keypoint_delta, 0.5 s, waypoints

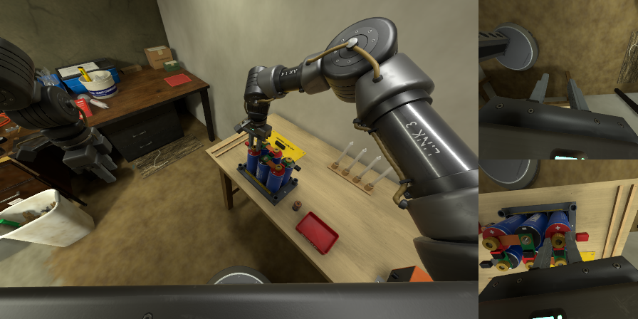R 67 485 489, 1 100 -1, -75 1 66, 26. L -374 377 273, 0 100 0, -39 0 92, 37. Base. Camera 675, 0 76 65, 100 0 0

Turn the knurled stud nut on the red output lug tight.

R501500500465501511534500490 L500500500
